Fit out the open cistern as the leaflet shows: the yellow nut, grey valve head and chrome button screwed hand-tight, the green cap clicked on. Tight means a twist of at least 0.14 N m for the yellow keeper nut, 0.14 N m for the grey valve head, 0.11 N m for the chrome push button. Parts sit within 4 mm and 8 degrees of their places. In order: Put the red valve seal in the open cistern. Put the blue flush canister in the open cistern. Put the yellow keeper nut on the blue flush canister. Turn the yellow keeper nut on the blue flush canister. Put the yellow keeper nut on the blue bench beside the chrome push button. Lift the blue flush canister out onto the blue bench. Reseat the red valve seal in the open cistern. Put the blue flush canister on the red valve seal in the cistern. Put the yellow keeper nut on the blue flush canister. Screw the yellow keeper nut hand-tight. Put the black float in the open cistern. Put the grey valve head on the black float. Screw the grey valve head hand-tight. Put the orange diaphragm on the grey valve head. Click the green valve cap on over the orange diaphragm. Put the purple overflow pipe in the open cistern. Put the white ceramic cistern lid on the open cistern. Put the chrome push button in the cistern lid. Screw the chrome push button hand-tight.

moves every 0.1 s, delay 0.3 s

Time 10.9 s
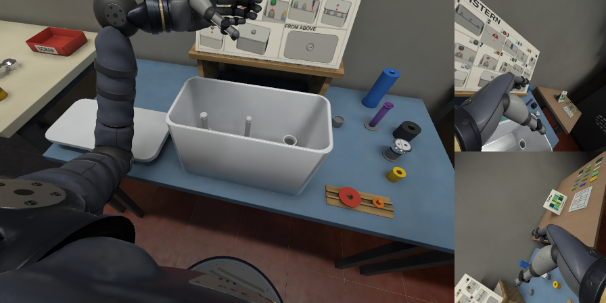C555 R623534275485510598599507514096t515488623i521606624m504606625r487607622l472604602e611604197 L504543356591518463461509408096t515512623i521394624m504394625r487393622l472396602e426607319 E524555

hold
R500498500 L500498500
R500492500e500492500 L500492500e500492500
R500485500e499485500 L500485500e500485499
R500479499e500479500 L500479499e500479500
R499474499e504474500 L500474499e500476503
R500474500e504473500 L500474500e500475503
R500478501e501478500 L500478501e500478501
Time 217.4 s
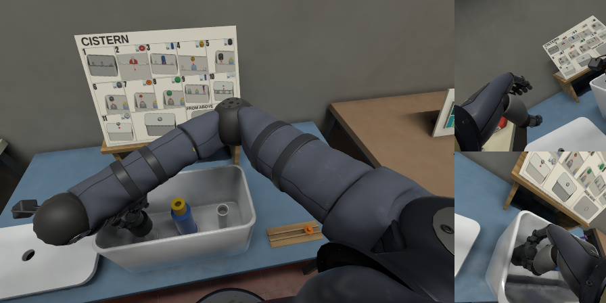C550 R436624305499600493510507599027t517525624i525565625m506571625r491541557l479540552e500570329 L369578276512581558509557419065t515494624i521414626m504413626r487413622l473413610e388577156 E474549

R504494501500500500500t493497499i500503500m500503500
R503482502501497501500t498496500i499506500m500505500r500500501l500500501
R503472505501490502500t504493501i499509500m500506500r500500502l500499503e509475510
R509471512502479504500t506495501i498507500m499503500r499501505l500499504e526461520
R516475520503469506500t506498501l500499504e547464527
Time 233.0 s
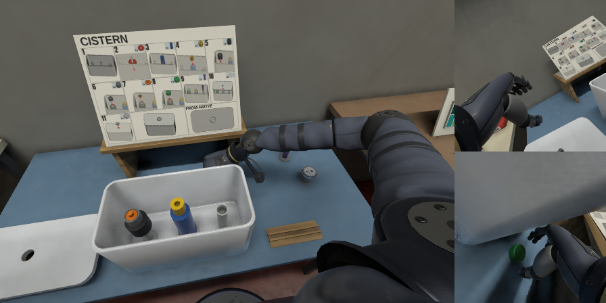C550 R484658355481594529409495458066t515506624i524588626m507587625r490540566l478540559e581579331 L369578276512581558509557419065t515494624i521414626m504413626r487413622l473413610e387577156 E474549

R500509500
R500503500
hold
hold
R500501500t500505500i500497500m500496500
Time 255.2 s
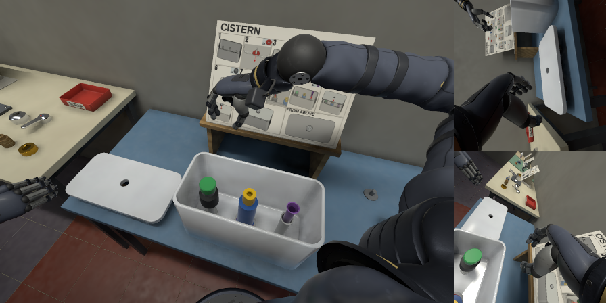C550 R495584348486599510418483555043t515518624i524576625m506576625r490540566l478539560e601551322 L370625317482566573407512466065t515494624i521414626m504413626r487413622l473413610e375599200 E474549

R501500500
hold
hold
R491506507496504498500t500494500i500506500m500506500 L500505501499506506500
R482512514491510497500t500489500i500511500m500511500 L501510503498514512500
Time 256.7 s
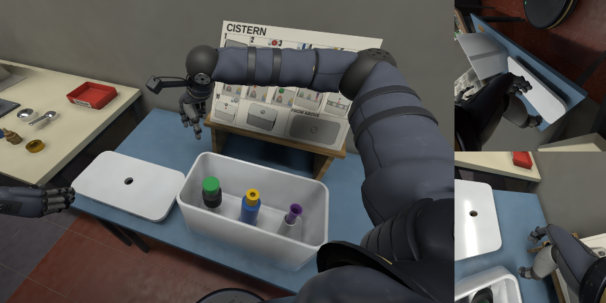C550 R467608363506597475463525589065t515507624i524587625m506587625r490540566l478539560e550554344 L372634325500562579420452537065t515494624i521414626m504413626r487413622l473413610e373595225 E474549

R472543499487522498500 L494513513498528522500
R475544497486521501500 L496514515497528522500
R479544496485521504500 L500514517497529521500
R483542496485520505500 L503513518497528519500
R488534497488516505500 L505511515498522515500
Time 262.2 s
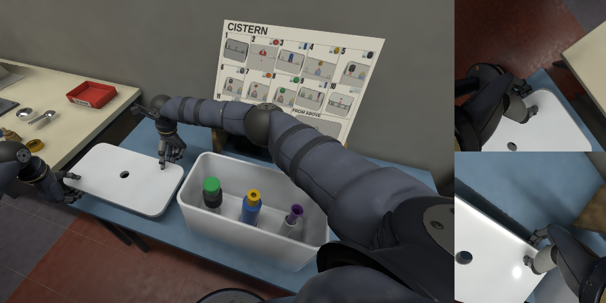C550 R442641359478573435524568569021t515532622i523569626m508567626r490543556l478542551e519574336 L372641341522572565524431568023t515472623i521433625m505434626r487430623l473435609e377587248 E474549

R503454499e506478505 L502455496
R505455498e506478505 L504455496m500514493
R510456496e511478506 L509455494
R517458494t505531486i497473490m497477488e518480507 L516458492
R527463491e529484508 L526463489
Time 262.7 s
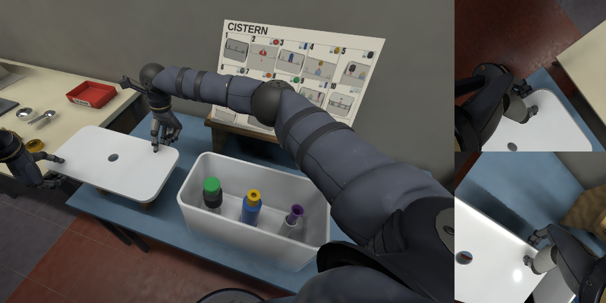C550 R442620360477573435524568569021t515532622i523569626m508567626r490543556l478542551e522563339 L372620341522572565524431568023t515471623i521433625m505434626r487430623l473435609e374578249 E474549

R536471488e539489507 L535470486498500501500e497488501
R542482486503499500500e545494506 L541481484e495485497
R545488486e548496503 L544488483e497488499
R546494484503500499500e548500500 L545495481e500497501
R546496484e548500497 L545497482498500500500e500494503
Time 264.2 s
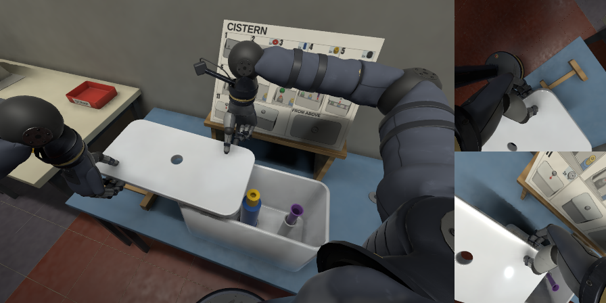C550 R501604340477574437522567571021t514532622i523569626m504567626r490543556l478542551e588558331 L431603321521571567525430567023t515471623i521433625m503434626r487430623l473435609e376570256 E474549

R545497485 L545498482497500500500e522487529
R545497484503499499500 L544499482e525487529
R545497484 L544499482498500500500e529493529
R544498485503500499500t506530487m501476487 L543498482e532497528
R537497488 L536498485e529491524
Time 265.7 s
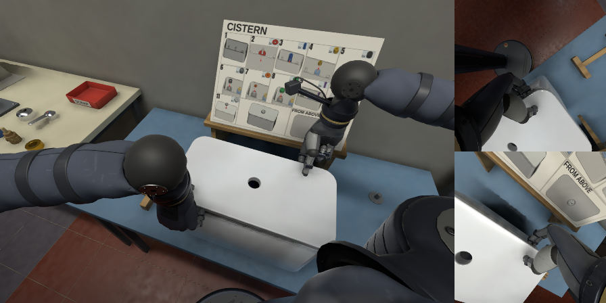C550 R544606326476574438522567571021t515532622i524569626m509567626r490543556l478542551e619553296 L474605307521571568526429566023t514471623i518433625m503434626r487430623l472435609e397562280 E474549

R500500498 L500501497
R501498497 L502499496i502526490m502516492l500502500
R502497497 L503497496
R503497497 L503497496
R503498497 L502497496
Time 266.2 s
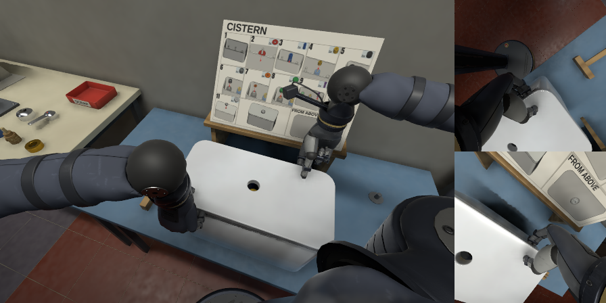C550 R544609326477574437523568570021t515532622i524568625m509567626r490543556l478542551e619553296 L474608307521571567526430566023t514471623i518433625m503434626r487430622l472436609e397564280 E474549

Rt505530487m496476486 Ll499503500
hold
L500497497
R502497498t509531486i498475490m505478487
L500500498t504472489i498520493m500512494r500508498l499502500
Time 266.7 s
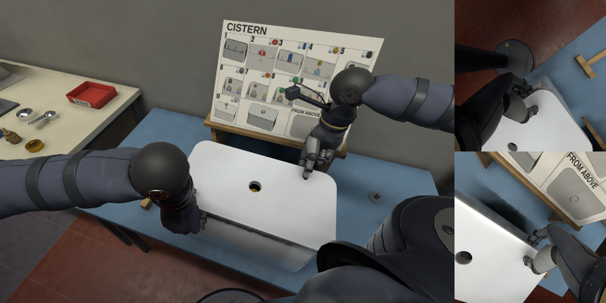C550 R545609325476574437523567570021t513531623i523568625m501566625r490543556l478542551e620553295 L475609307522571567525429566023t516471623i522433625m505434626r488430622l472436610e398564280 E474549

R502497499 L499500498t501490497i499507498m500504498r500503499l500501500
R502497500 L498500496t500501500i500499500m500499500r500499500l500499500
Rt507531487 L496501495t500502500i501498500m500497500r500497500l500497500
R503497501 L495501494t500502500i501496500m500496500r500496500l500497500
L493502492t501503500i501494500m500494500r500495500l500495500
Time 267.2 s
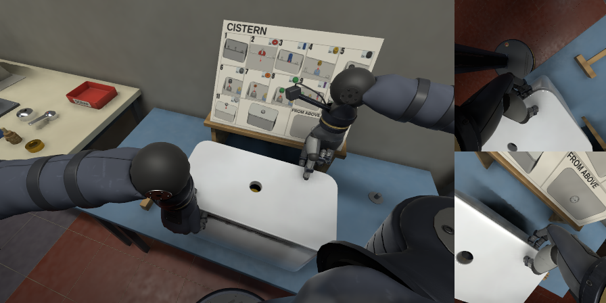C550 R545609325476574437522568570020t513531623i523567625m501566625r490543556l478542551e620553295 L475609307522571567525429566025t515473623i521433625m505434625r487430623l473436610e398564280 E474549

L492502491t501506500i500491500m500491500r500496499l500490500
R502497500 L493502491t501505501i500490501m500492500r500500499
Rt505535483i498478492m504482491 L497501493499500500500t500502501i499498500m500497500l500495499
R501497498 L498500494i500502500m500501500
R500497497 L499498495i500503500
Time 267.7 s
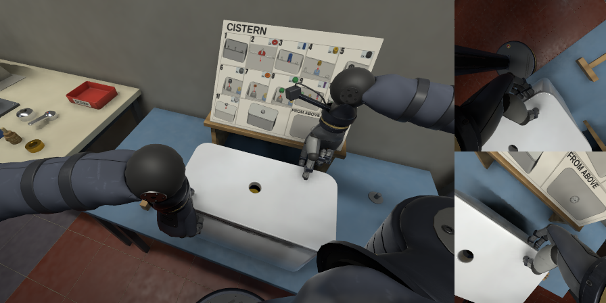C550 R545609326476573436522568570020t515531623i523567625m501565625r490543556l478542551e620553295 L473609305521572566525431568038t515479623i522426625m504426625r487424622l473426610e396565279 E474549

L499498497i500502500
Rt504533484i496476492m501480490
hold
hold
Ll500501500
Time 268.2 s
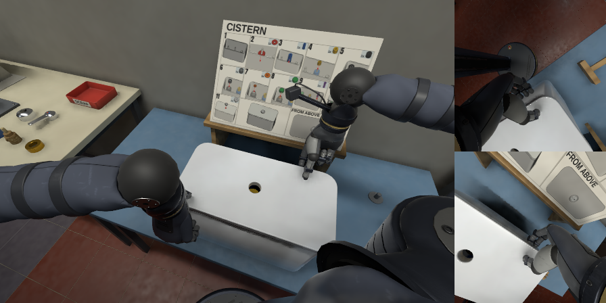C550 R545609325476574437523567570020t516532622i525568625m504566626r490543556l478542551e619553295 L472609303521573565525432569039t515480624i521426625m504426625r488426622l473424609e395565278 E474549

hold
L499499498
hold
L499499499
hold
R499498498
R499502497t504525489i497482494m501484492
R500502499t501509498i499493499m500494498
R501502501t500499500i500501500m500501500
R501502503t500498500i500503500m500503500
R502502505t500498500i500505500m500504500
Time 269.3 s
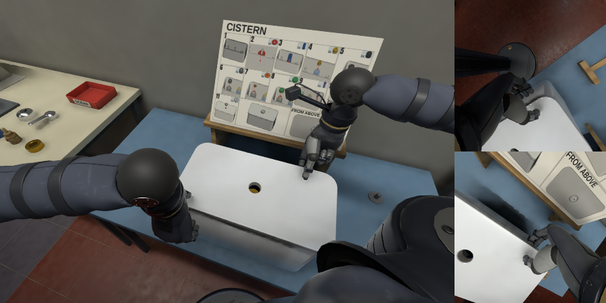C550 R545609325476574437523567570020t516532622i524568625m504566625r490543556l478542551e619553295 L471609303521573565525432569039t515480624i521427625m504426625r488426622l473424609e394565278 E474549

R503502508t500498500i501507501m500506500
R504501509t500492501i500510501m501509500r500500503l500499504
R504499508t500491501i500511501m501509500r500499504l500499503
R502496505t500494502i499502500m502503500r500498507l501498506
Ri500497500m501499500r500499504l501499503
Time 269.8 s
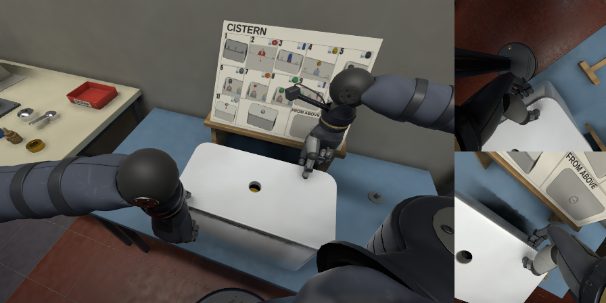C550 R546609328477575438523566571030t516527623i525573626m504572626r490543556l478542551e620553296 L472609303521573565525431568039t515480624i521427625m504426625r488426622l473424609e395565279 E474549

R500498500r500501503l500500503
Rm500498500r500500502l500500502
Rr500500502
Rl501500501 L500499500
R500496499r500500501l501500501e500496500 L500496499e499493500
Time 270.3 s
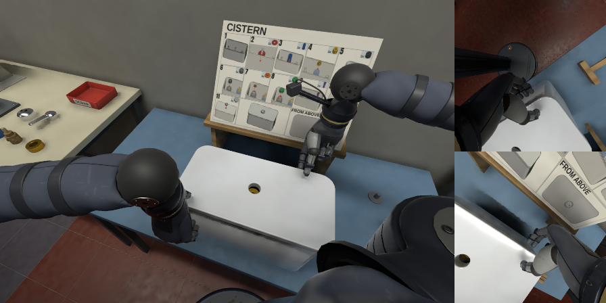C550 R546608330477576439523566572039t515520625i524574626m506574625r490542563l478540557e619553296 L472609303521573565525432568039t515480624i521427625m504426625r488426622l473424609e395565279 E474549

R499489499r500499501e500489500 L499489499e499486500
R499481500e500483500 L500481500e500481500
R500476500r500499501e500480500 L500475500e500478500
R500472500e500478499 L500473500e500475500
R500474500e500477499 L500475500e500476500
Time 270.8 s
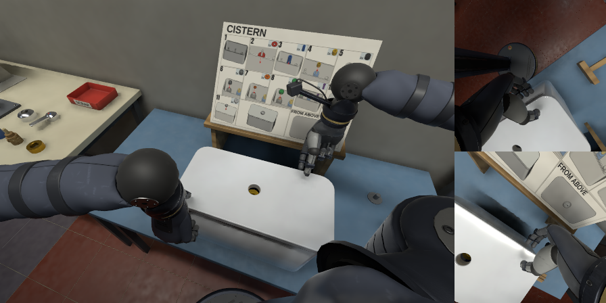C550 R546608329477575439523566572039t515520625i524574626m506574625r490541565l479539559e619552296 L471609302521573565525432568039t515480624i521427625m504426625r488426622l473424609e395563278 E474549

R500477500e500477500 L500477500e500477500
R500478500e500477500 L500478500e500478500
R500478500e500477500 L500478500e500478500
R500478500e500477500 L500478500e500478500
R500479499e500477500 L500479499e500478500
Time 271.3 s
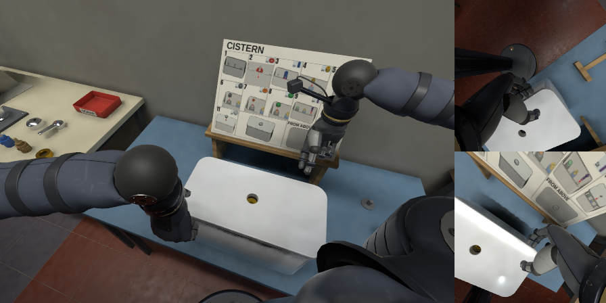C550 R546607329477575439523566572039t515520625i524574626m506574625r490540566l479539559e619552296 L472608303521573565525432568039t515480624i521427625m504426625r488426622l473424609e395562279 E474549

R500483499e500477500 L500484499e499481499
R500491500e500486500 L500491500
hold
hold
hold
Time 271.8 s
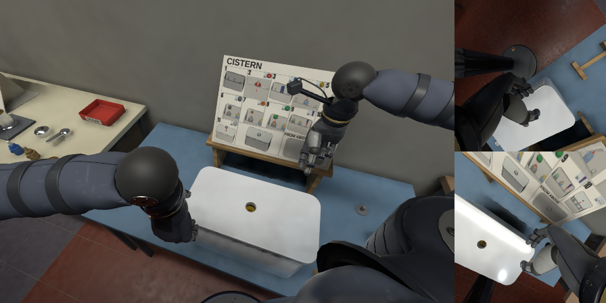C550 R546608329477576439523565572039t515520625i524574626m506574625r490540566l479539559e619553296 L472609303521573565525432568039t515480624i521427625m504426625r488426622l473424609e395564278 E474549

hold
hold
B500500496
B500500484
L500500500 B500500468
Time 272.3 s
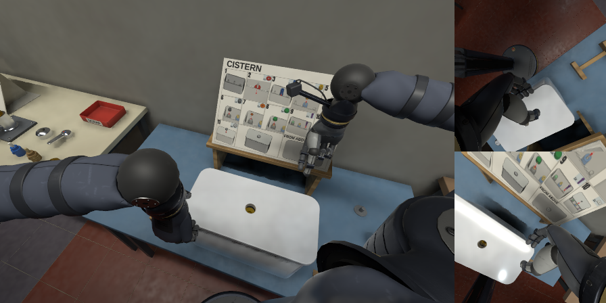C550 R546609329477575439523566572039t515520625i524574626m506574625r490540566l479539559e619553296 L472609303521573565525432568039t515480624i521427625m504426625r488426622l473424609e395564278 E474549

R502500499 B500500452
B500500441
B500500433
B500500430
L500500500 B500500430
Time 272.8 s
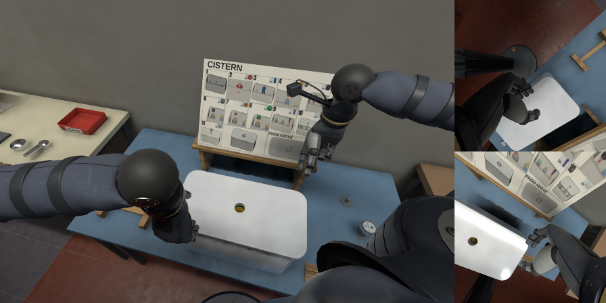C550 R547609329477576439524566572039t515520625i524574626m506574625r490540566l479539559e620553296 L472609303521573565525432568039t515480624i521427625m504426625r488426622l473424609e395564278 E474549

B500500434
B500500442
B500500454
B500500468
B500500484
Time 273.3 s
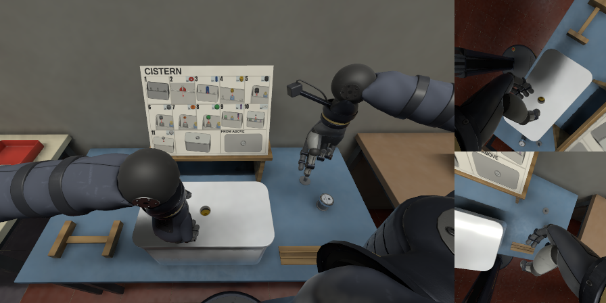C550 R546609329477575439523566572039t515520625i524574626m506574625r490540566l479539559e619553296 L472609303521573565525432569039t515480624i521427625m504426625r488426622l473424609e395564278 E474549

R497499500 L497499499
hold
L499500500
hold
hold
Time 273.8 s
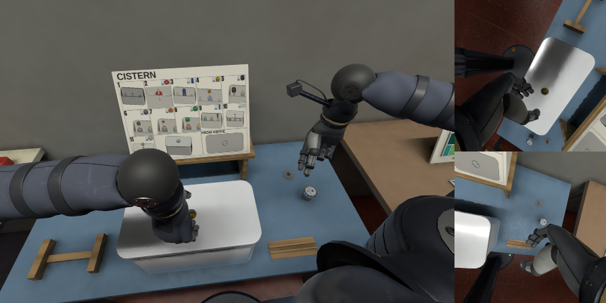C550 R546608329477575439523566572039t515520625i524574626m506574625r490540566l479539559e619553296 L471609303521573565525432568039t515480624i521427625m504426625r488426622l473424609e395564278 E474549

R501500500
hold
hold
R503502504503492500500t500495500i500505500m500505500 L494501505498493495500t500506500i500494500m500494500r500494500l500494500
R506506508506482499500t500487500i500513500m500514500 L488501511495485489500t500513500i500487500m500487500r500487500l500488501
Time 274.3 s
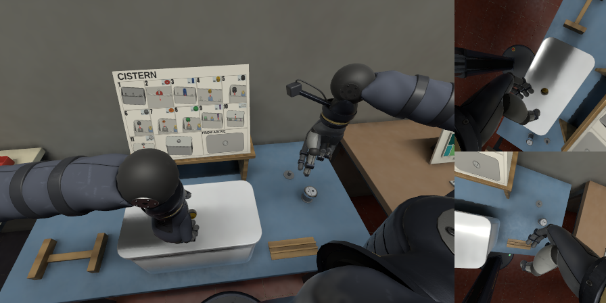C550 R546608329477575439523566572039t515520625i524574626m506574625r490540566l479539559e619553296 L471609303521573565525432568039t515480624i521427625m504426625r488426622l473424609e394564278 E474549

R509512511508474499500t500482500i500517500m500518500 L484502515492480483500
R510519512509468500500 L482503515491477480500
R512524513510466501500 L481503514492476478500l500498499
R513527513510466502500m500501500 L482503512492476477500
R514528512509466503500 L482503509492476477500
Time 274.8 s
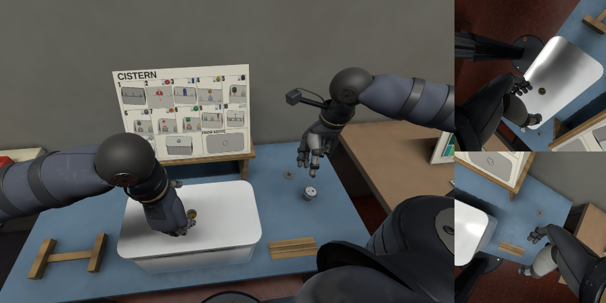C550 R551614334499582443496557582073t515503625i524590626m506591625r490540566l479539559e619553296 L465610308520575563490438578063t515492624i521414625m504414625r488413622l473412610e386571269 E474549

R515529511509465504500 L482503508492477477500l499496499
R515530511508466505500 L480502507493477476500
R514531510507467506500 L479502506494476476500l499497499
R513530510506468506500 L478502505494476477500
R514529509506469506500 L476502504494476477500
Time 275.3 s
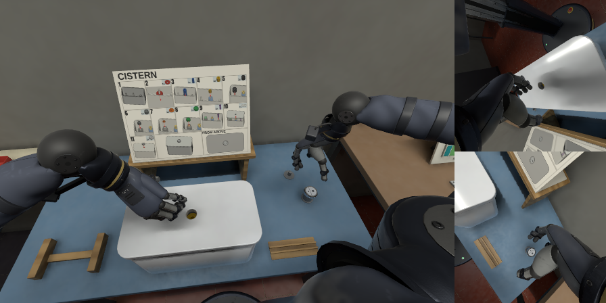C550 R559630341524590465442543570076t515501625i524592626m506592625r490540566l479539559e621552293 L456612313525575561435466568065t515493624i521414625m504414625r488413622l473411609e375582250 E474549

R514529509505471506500 L474502502494476478500
R514529508504472506500 L473502500494475478500
R513528508503473506500 L471501499495475478500
R512527507503473506500 L469501497495474478500
R513526507502473507500 L468501495495474479500
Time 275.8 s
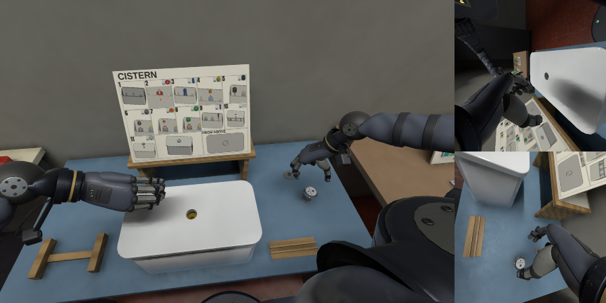C550 R567646347527596488409529531076t515501625i524592626m506592625r490540566l479539559e620553295 L443613315527571565405508531065t515493624i521414625m504414625r488413622l472410609e369588226 E474549

R513527507501473507500 L467500493495474479500
R513528507501473507500 L466499492495474480500
R514528507500472508500 L466499490495474480500
R515528507498471509500e479518527 L466499489496473480500
R514527506497472510500 L466499487496473481500
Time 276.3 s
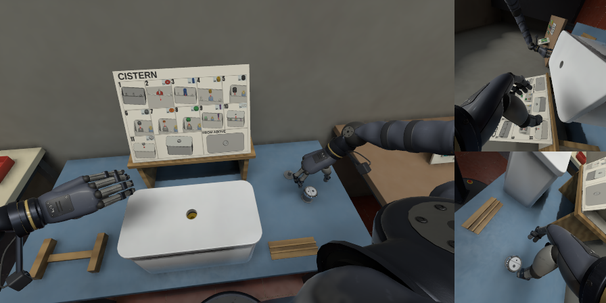C550 R573661352517599501403517484076t515501625i524592626m506592625r490540566l479539559e615559305 L425612313522568570413546483065t515493624i521414625m504414625r488413622l472410609e368586202 E474549

R511523506497477508500 L467499486495474482500
R508519503497483506500 L469499486495475482500
R504510502499491503500 L470499485494475482500
L470500484494475482500
L471501483494475481500
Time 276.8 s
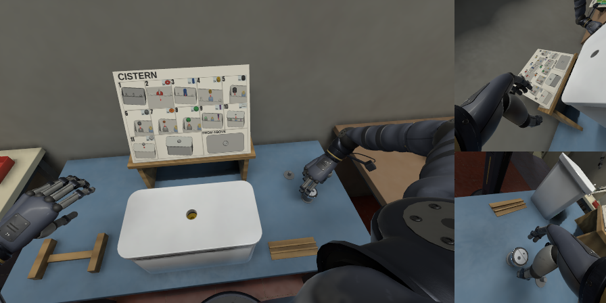C550 R579674355500600500418500443076t515501625i524592626m506592625r490540566l479539559e603571317 L406612306511569572452567443065t515493624i521414625m504414625r488413622l472410609e371582182 E474549

L470502482493474481500
L469503481493475481500
L470503481493476482500
L475502483495481485500
R500500500 L482500487497486488500
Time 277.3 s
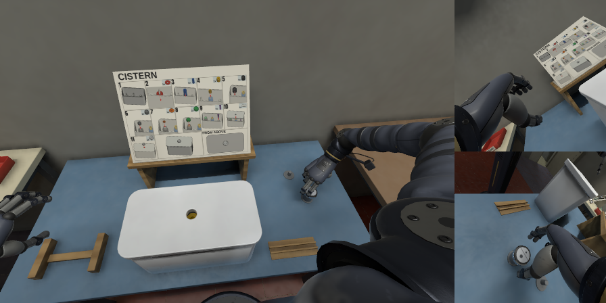C550 R579675355500600500419500441076t515501625i524592626m506592625r490540566l479539559e602572318 L389613296504575566508565425065t515493624i521414625m504414625r488413622l472410609e377579169 E474549

L490499493499492493500
hold
hold
L500500500
hold
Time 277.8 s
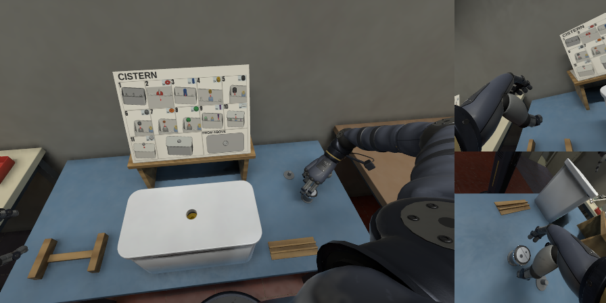C550 R579675355500600500419500441076t515501625i524592626m506592625r490540566l479539559e602572318 L381614290504578563536557426065t515493624i521414625m504414625r488413622l472410609e380576164 E474549

R500501500
R500507500
R500513500
R500515500
R500513500
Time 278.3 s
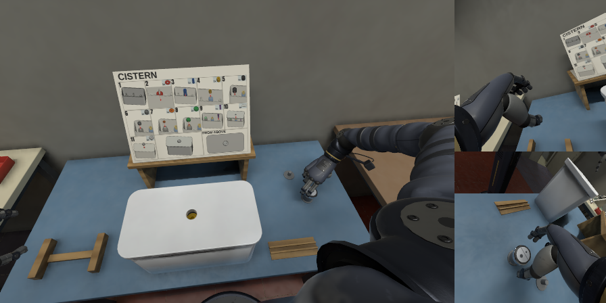C550 R579676355500600500419500441076t515501625i524592626m506592625r490540566l479539559e601573318 L381614290504578563536557426065t515493624i521414625m504414625r488413622l472410609e380576164 E474549

R500507499
hold
hold
R500500500
Rt500502500i500497500m500496500
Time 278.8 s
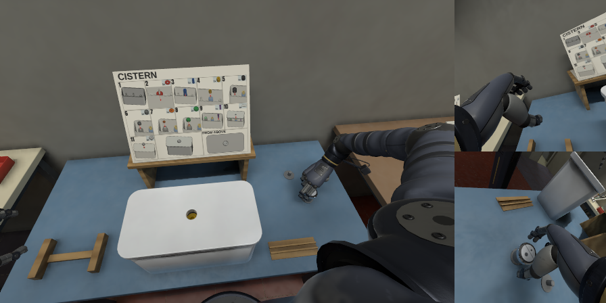C550 R579681355500600500419500441076t515501625i524592626m506592625r490540566l479539559e599577319 L381614290504578563536557426065t515493624i521414625m504414625r488413622l472410609e380576164 E474549

R500502500t500510500i500489500m500488500
R500502500m500488500
Rt500509500i500490500m500488500
R500500500t500509500i500490500m500495500
Rt500509500i500494500m500495500
Rt500504500i500498500m500499500
